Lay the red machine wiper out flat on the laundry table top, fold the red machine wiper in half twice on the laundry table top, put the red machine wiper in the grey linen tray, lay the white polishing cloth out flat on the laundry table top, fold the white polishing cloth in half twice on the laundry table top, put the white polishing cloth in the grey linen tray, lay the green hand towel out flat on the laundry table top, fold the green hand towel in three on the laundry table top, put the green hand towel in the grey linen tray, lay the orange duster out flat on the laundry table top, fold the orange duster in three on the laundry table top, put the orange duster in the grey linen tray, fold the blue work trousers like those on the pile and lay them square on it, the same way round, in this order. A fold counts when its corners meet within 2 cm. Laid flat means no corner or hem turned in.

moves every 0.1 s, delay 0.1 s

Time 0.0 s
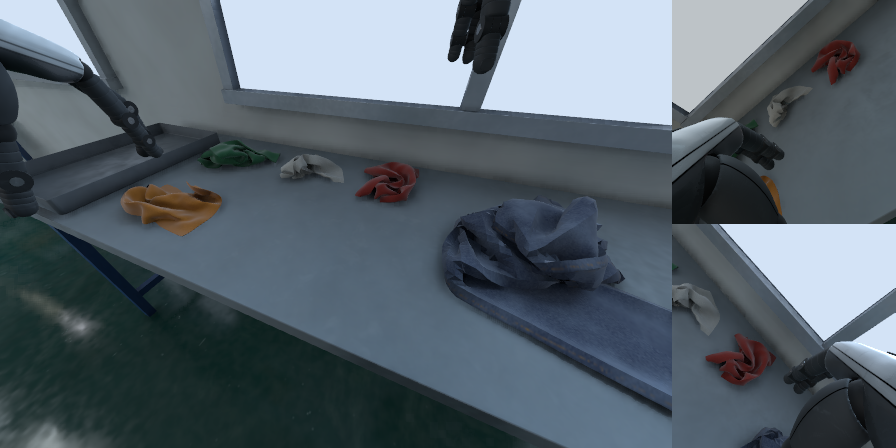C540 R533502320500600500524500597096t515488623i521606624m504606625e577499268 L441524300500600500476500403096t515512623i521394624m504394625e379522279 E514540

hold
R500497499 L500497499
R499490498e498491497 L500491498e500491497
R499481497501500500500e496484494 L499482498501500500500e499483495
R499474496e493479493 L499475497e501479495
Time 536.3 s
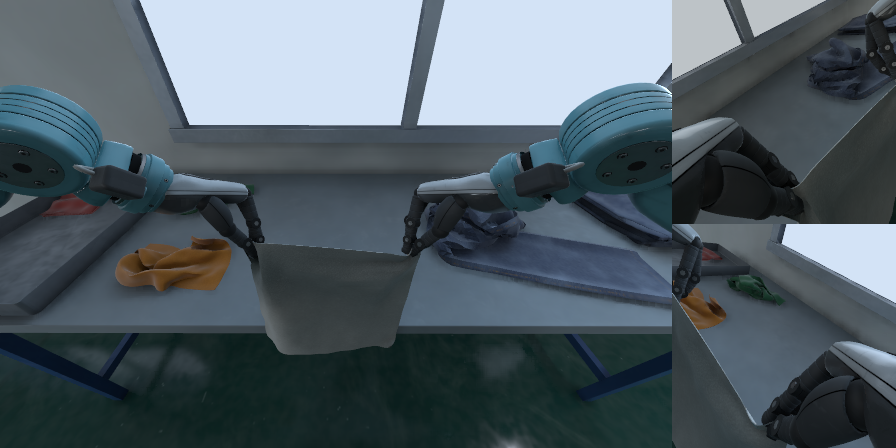C540 R529560311467593481459504591000t513544624i522548625m505550625e618546274 L468561311533593481459496409000t515456625i522448626m505452626e377535268 E500540

R500500529503502498500 L501500529503498503500
R501501530503502498500 L500501528503498502500
R500501530503502497500 L499501528503498502500
R500502529503502497500 L500502528503499502500
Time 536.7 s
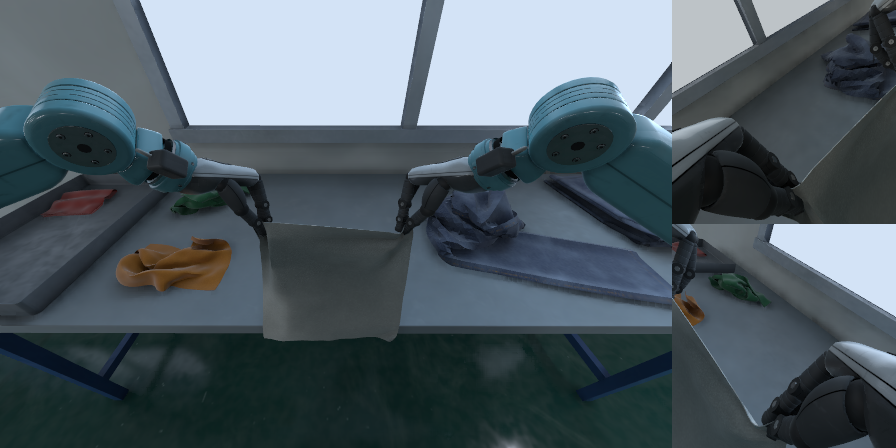C540 R529561324470594486461502592000t513544624i522548625m505550625e614547278 L468561323530594486462499408000t515456625i522448626m505452626e381534273 E500540

R500507531502502498500 L500508530502498502500
R501514532502502498500 L500514532502498502500
R500519532502502498500 L500517532501498502500e512503512
R500520532501503498500 L500518530501497502500
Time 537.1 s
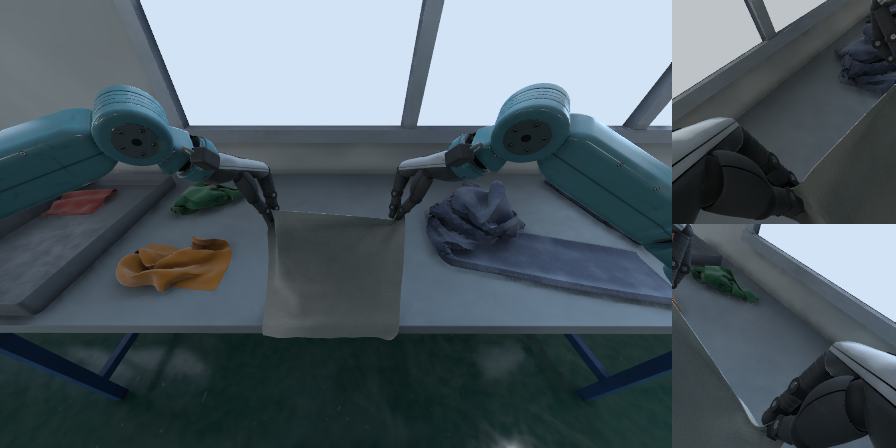C540 R529565337473596489463500593000t513544624i522548625m505550625e608548283 L468565336527596489464500407000t515456625i522448626m505452626e386536278 E500540

R500520528501503498500 L500518527502497502500
R499521522501502498500 L500521523501498502500
R499521520501502498500 L500521521501498502500
R501522521501502498500 L501521521
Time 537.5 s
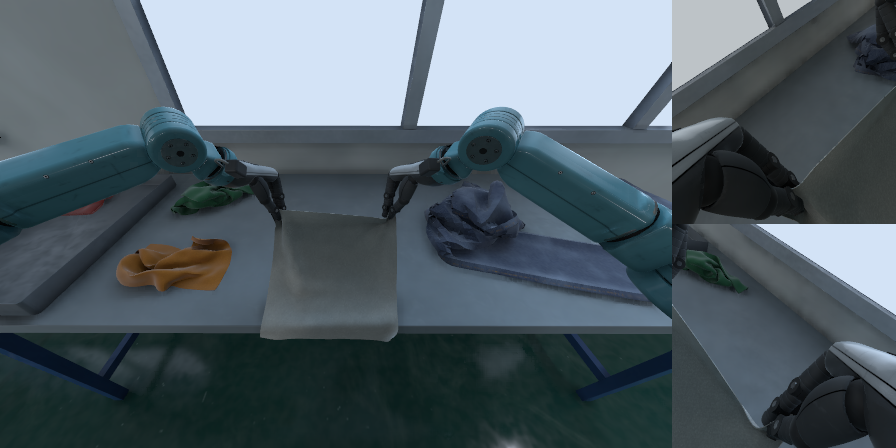C540 R529574348475596490466501594000t513544624i522548625m505550625e604551286 L468574347525596491467499406000t515456625i522448626m505452626e391538283 E500540

R500522522502502498500 L501521521501498501500
R500523522 L500521521501498501500
R499523520501501499500 L500521519501499501500
R499522519 L500521517
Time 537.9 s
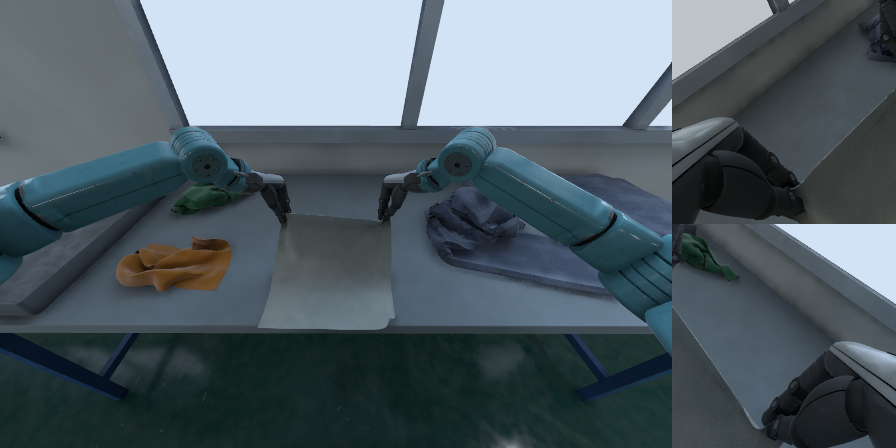C540 R529583357477597492468500595000t513544624i522548625m505550625e599555289 L468583356523597492469500405000t515456625i522448626m505452626e396542287 E500540

R500522519 L500522517
R500522519 L500522518
R500521519 L500522517e511507507
R500521517e489504505 L500522517
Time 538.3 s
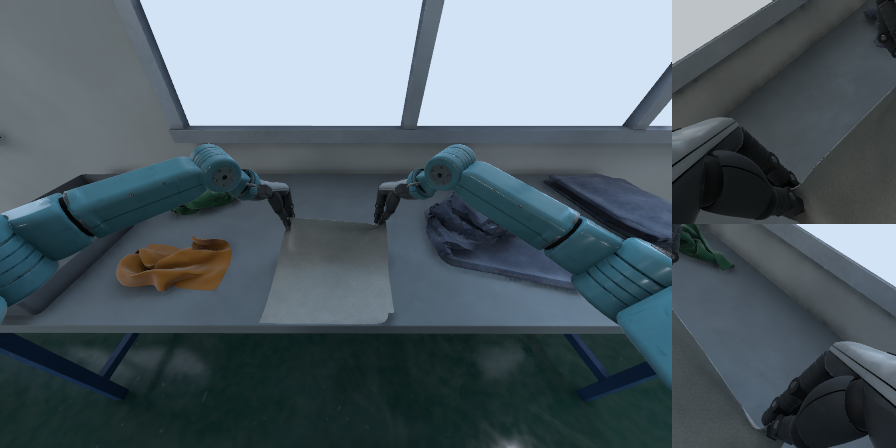C540 R529594366477597492469500595000t513544624i522548625m505550625e593559291 L469593364523597492469500405000t515456625i522448626m505452626e402547290 E500540

R500520514 L499521516
R501518513 L499520514
R500519512 L499519513
R500518512 L500518512
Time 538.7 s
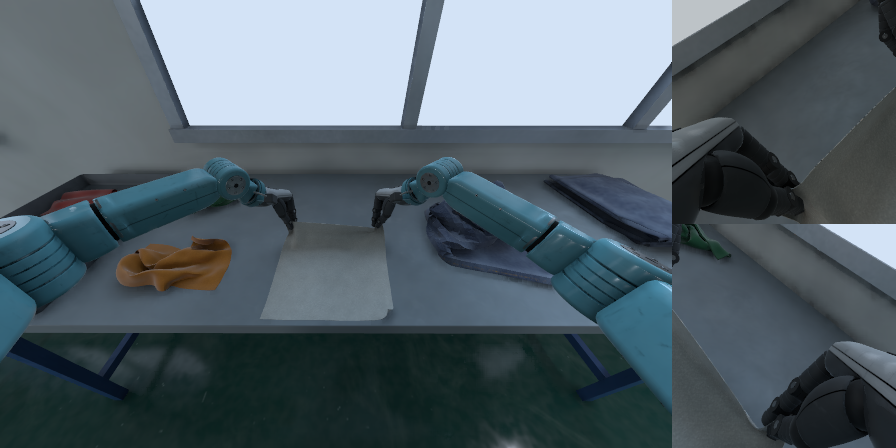C540 R529601371477597492468500595000t513544624i522548625m505550625e589560292 L468600370523597492469500405000t515456625i522448626m505452626e405550292 E500540

R500511508 L499512508
hold
R500500500
hold
